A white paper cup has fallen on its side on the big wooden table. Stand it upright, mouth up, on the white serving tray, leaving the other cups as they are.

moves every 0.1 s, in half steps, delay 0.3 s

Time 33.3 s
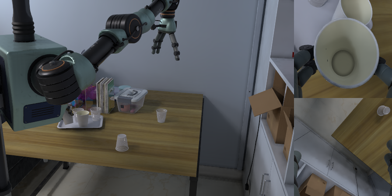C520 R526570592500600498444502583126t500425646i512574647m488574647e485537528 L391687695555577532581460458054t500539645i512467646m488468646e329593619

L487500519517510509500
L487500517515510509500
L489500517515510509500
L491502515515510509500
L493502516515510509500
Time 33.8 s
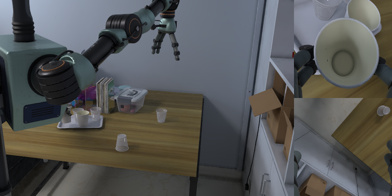C520 R526570592500600498444502583126t500425646i512574647m488574647e485537528 L387688701552576539579474445054t500539645i512467646m488468646e330596618

L495502514513510509500
L495502512511508509500
L493502514511508509500
L495502514513508509500
L495504512511506509500
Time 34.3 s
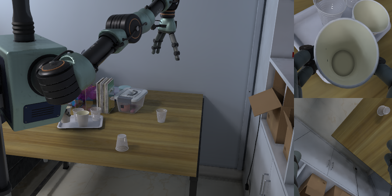C520 R526570592500600498444502583126t500425646i512574647m488574647e485537528 L385689706550575543575487435054t500539645i512467646m488468646e333601617

L497502510510506507500
L497500510508506507500
L499502508
L500502506
L500504504502500500500
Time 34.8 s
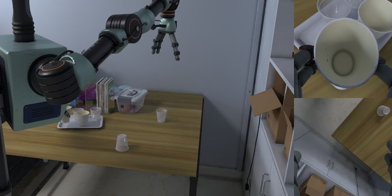C520 R526570592500600498444502583126t500425646i512574647m488574647e485537528 L384691710547574547571499430054t500539645i512467646m488468646e335605617

L500504504
hold
hold
hold
hold
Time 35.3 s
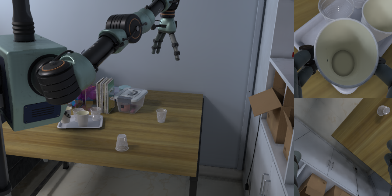C520 R526570592500600498444502583126t500425646i512574647m488574647e485537528 L384693712547574548571501429054t500539645i512467646m488468646e339608617

hold
L498494498
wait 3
L500498496
L504502496
L504504498500500498500
L504506498
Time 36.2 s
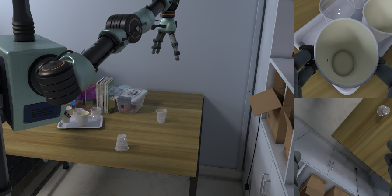C520 R526570592500600498444502583126t500425646i512574647m488574647e485537528 L384692712547574548571501429054t500539645i512467646m488468646e339608617

L504506498502500498500
L504506496
L502504498
L502506498
L502506496
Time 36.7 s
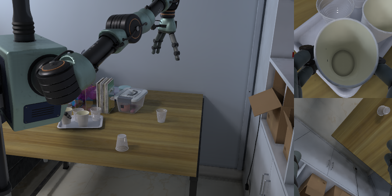C520 R526570592500600498444502583126t500425646i512574647m488574647e485537528 L385695712548573548570501429054t500539645i512467646m488468646e341610617

L504506496502500498500
L500504498
L500502498
L500500496
hold
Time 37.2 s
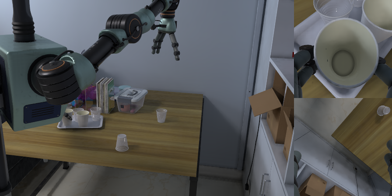C520 R526570592500600498444502583126t500425646i512574647m488574647e485537528 L386697712548573549570501429054t500539645i512467646m488468646e343613617

hold
L500498498
L500500498
hold
L498500496
L498500496
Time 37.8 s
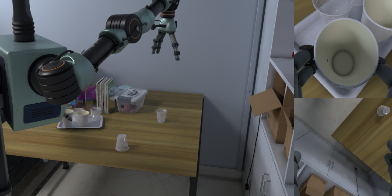C520 R526570592500600498444502583126t500425646i512574647m488574647e485537528 L386698713548572549570501429054t500539645i512467646m488468646e345614617

L498500496
L498498498
L498500498
L500500498
hold
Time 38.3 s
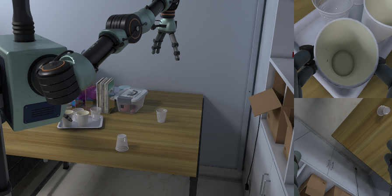C520 R526570592500600498444502583126t500425646i512574647m488574647e485537528 L386699712548572549570501429054t500539645i512467646m488468646e346614617

L500498496
L498500496
hold
L500500498
hold
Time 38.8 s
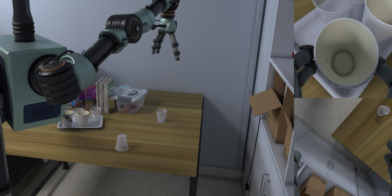C520 R526570592500600498444502583126t500425646i512574647m488574647e485537528 L386699713548572549570501429054t500539645i512467646m488468646e347615617

L500502496
L500494496t500496500i500504500m500504500
hold
hold
hold
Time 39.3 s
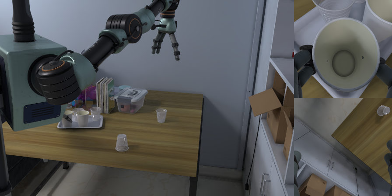C520 R526570592500600498444502583126t500425646i512574647m488574647e485537528 L386700713548573549570501429053t500539645i512468646m488469646e348615617

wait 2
Lt500498500i500502500m500502500
Lt500499500i500500501m500500501
Lt500502500i500498500m500498500
Lt500503500i500497500m500497500
Lt500504500i500496499m500496499
Lt500508500i500490500m500489500
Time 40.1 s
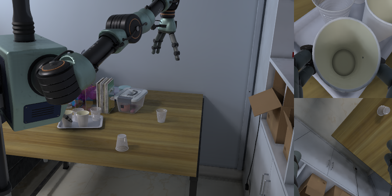C520 R526570592500600498444502583126t500425646i512574647m488574647e485537528 L386700713548572549570501429054t500539646i512467647m488468647e347615617

Lt500515500i500483500m500482500
Lt500520500i500478500m500477500
Lt500513499
Lt500506499i500490499
Lt500501500
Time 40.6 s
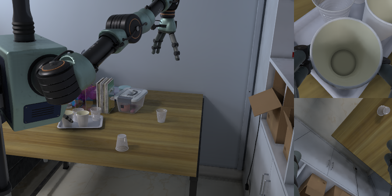C520 R526570592500600498444502583126t500425646i512574647m488574647e485537528 L386700713548572549570501429079t500551646i512455647m488455647e347615617

hold
hold
hold
hold
hold
R496496494 L498494498
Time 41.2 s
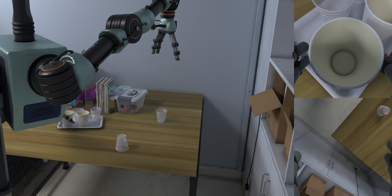C520 R526570592500600498444502583126t500425646i512574647m488574647e485537528 L386700713548572549570501429102t500561646i512441647m488441647e347615617

R496486494e500490500 L498484498e506490502
R497474492e500474500 L500470496e506474502
R499458492e500464500 L500454496e504462500
R499448492e502462502 L498444496e498454502
R499442492e502456500 L498438496e496448502
R496446494e500454500 L500442496e498450502
R498450494e500454500 L500446498e502452502
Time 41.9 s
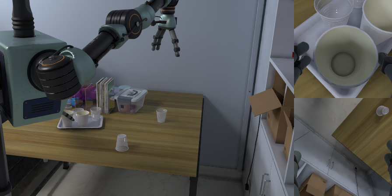C520 R525565592500600498444502583126t500425646i512574647m488574647e485533528 L386695713548573549570501429102t500561646i512441647m488441647e347610617

R498454496e500454500 L500452498e506456502
R498454494e500454500 L500450496e506456502
R498450494e500452500 L500448496e504454502
R496450494e500452500 L498446496e502452502
R496452494e500454500 L498448496e506456502
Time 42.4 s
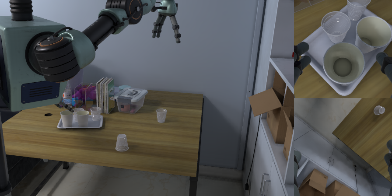C520 R526551592501600498444502583126t500425646i512574647m488574647e486521528 L386681713548572549570501429102t500561646i512441647m488441647e346597617

R496452494e500454500 L498450496e506456502
R498458494e500456500 L500456496e514460503
R498468494e498458500 L500466498e518468503
Re498476500 L500482496e514484503
hold
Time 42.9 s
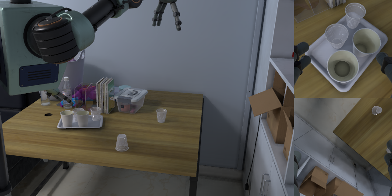C520 R525539592501600498444502583126t500425646i512574647m488574647e485508528 L386669713548572549570501429102t500561646i512441647m488441647e346585617

R497498492 L500496496
hold
hold
hold
hold
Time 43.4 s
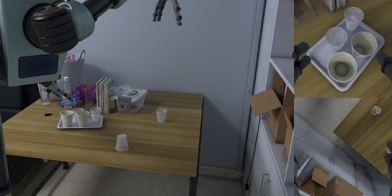C520 R526535592500600498444502583126t500425646i512574647m488574647e485502528 L386665713548572549570501429102t500561646i512441647m488441647e347580617

hold
hold
hold
hold
hold
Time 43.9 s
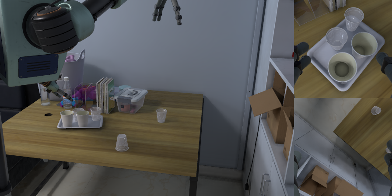C520 R526535592500600498444502583126t500425646i512574647m488574647e485502528 L386665713548572549570501429102t500561646i512441647m488441647e347580617

hold
hold
hold
hold
hold
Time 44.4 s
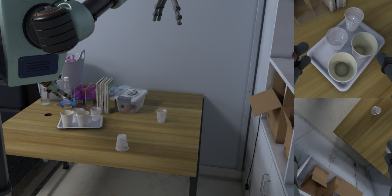C520 R526535592500600498444502583126t500425646i512574647m488574647e485502528 L386665713548573549570501429102t500561646i512441647m488441647e347580617

done
